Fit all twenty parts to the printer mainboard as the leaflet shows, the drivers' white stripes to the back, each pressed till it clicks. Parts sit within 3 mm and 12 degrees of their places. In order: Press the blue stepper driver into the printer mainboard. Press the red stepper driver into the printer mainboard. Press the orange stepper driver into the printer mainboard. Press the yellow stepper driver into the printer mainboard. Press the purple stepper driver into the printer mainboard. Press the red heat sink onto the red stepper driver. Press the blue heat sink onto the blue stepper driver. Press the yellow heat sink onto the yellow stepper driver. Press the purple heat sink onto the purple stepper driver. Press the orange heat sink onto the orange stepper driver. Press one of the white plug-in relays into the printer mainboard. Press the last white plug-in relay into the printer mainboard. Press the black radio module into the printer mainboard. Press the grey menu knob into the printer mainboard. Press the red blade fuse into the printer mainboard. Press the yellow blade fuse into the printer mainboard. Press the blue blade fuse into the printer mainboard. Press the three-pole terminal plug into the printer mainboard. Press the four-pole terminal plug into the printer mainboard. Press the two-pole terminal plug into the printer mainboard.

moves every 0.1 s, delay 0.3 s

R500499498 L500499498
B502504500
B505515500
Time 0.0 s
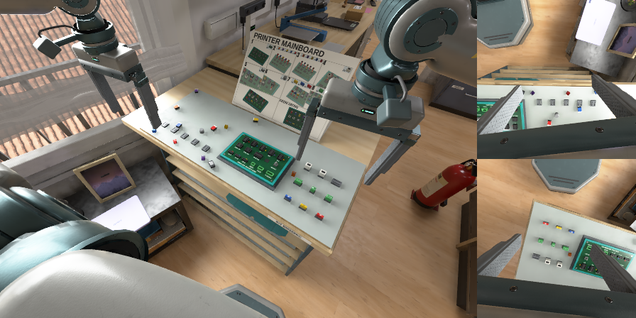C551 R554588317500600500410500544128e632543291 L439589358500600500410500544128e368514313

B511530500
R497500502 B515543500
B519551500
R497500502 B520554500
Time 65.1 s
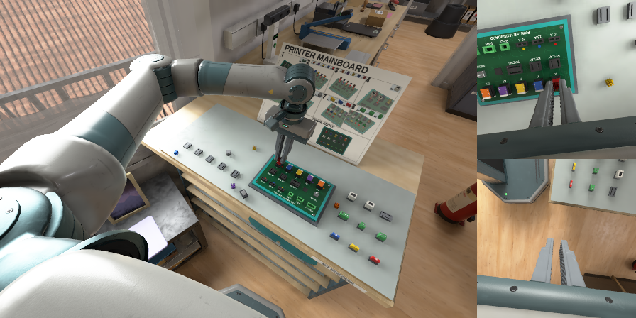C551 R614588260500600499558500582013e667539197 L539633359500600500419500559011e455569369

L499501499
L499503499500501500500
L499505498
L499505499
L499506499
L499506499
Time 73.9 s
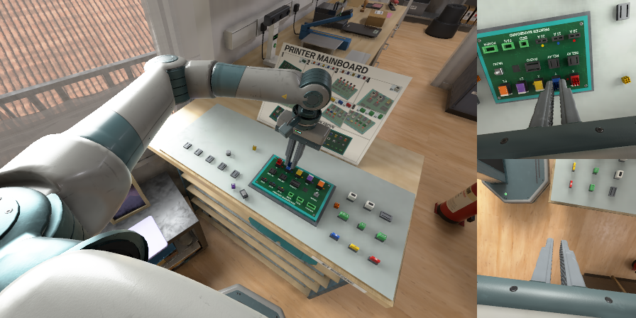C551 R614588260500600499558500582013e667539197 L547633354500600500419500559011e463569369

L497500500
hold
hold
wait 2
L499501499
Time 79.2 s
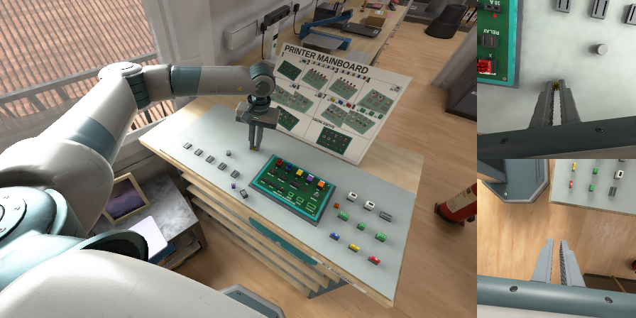C551 R614588260500600499558500582013e667539197 L520643380500600500405500531011e436572367

L506479494500502500500
L513470486500504500500
L527465472500507500500
L540466460500510500500
L551474450500513500500
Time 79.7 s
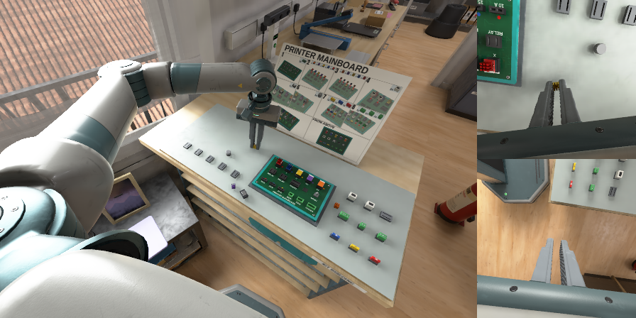C551 R614588260500600499558500582013e667539197 L520640380500600500405500532011e436571367

L556484445500515500500
L557493444500515500500
L554499446500514500500
L543505457500511499500
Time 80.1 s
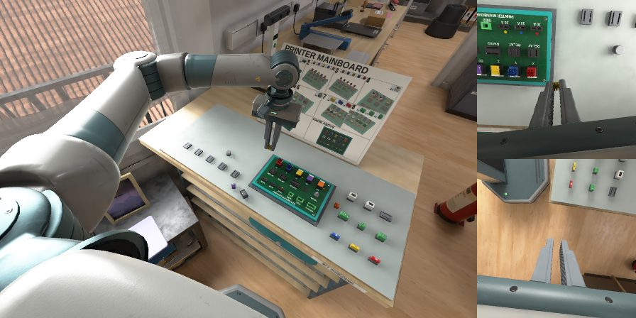C551 R614588260500600499558500582013e667539197 L534629367500600500410500543011e447567369

L531510468499508499500
L517512482
L507510491
L502506497
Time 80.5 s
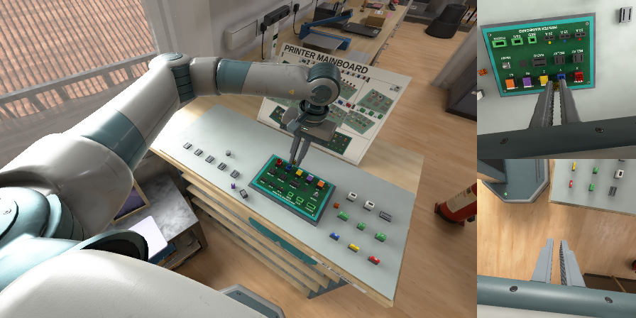C551 R614588260500600499558500582013e666539197 L550629352499600501417499556011e466567369

hold
hold
hold
hold
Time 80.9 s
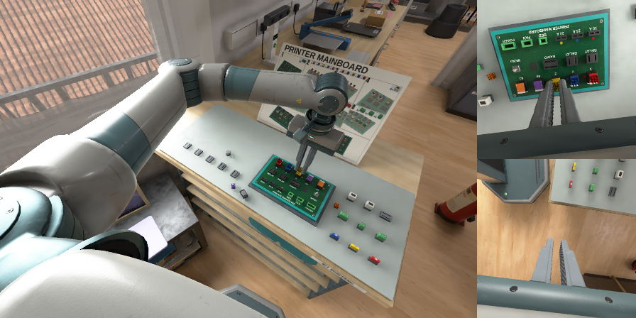C551 R614588260500600499558500582013e667539197 L554633348500600500419500558011e471570367

hold
L498502499501501500500
L497504499
L497505499
L498505499
L498506500
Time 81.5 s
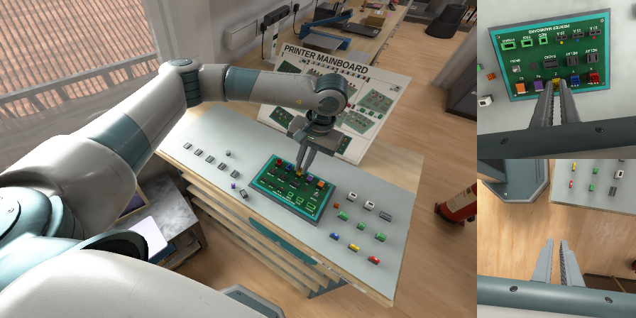C551 R614588260500600499558500582013e667539197 L554633348500600500419500558011e471570367

L499506500
L498506499
hold
L498503499
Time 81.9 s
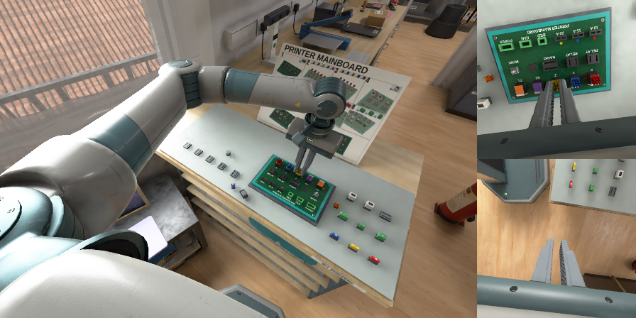C551 R614588260500600500558500582013e667539197 L554635348500600501419500559011e471571367

L498501499
hold
L498500499
hold
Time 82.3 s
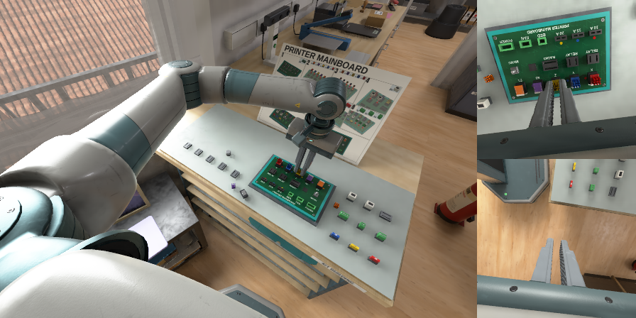C551 R614588260500600500558500582013e667539197 L554635349500600501419500559011e471571368

hold
L499499499
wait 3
L499499499500500500515
L499499499500500500508
hold
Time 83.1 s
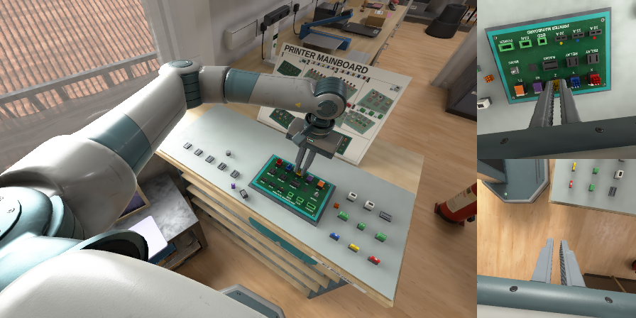C551 R614588260500600499558500582013e667539197 L554635348500600501419500559011e471571367

hold
L498498500
L498495500
L497490500
L496484499
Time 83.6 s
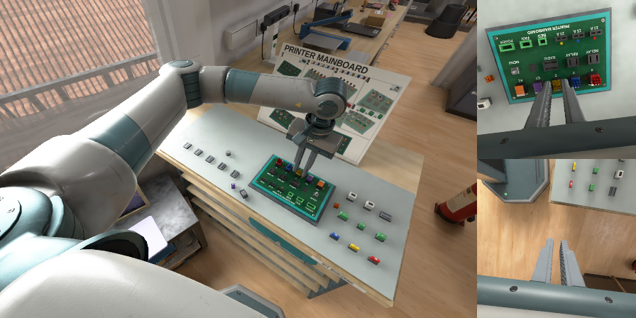C551 R614588260500600500558500582013e667539197 L554635348500600501419499559019e471571367

L489483498500496500500
L474487495499490500500
L456492492499483500500
L438496489500477499500
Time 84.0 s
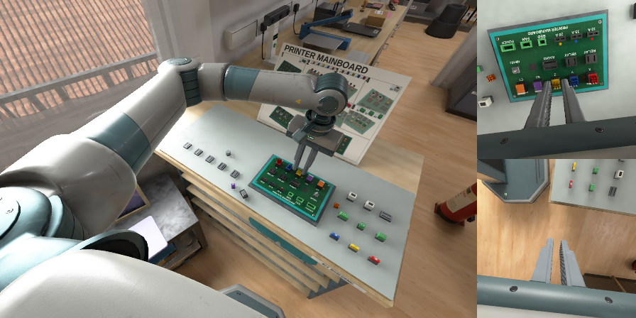C551 R614588260500600499558500582013e667539197 L553631348500600501419499559019e471569368

L426498487500472500500
L419499486500470500500
L418501485499469500500
L420505486499469500500
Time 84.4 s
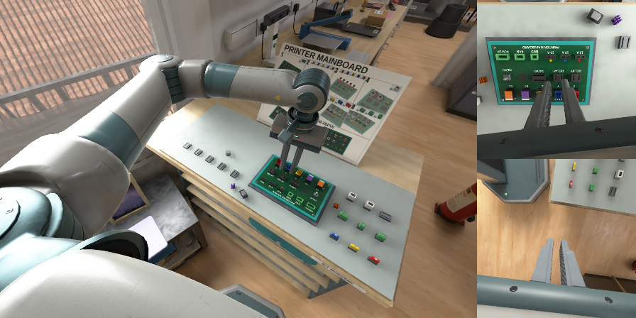C551 R614588260500600499558501582013e666539197 L539629346500600501409500542019e460568369

L427511486499472501500
L442518489499478501500
L460520492499485501500
L478518496
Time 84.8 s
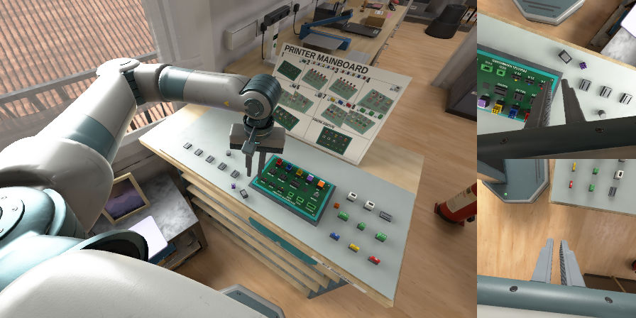C551 R614588260500600500558500582013e667539197 L517629342501600501401501514019e436570367

L490512498
hold
L499502499
hold
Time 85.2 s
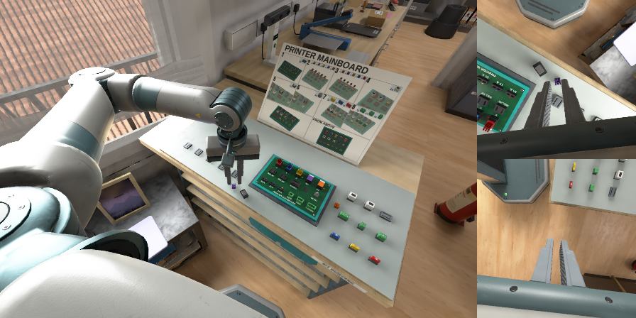C551 R614588260500600500558500582013e667539197 L502636339500600500400500493019e421573363

hold
hold
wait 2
L500500499
hold
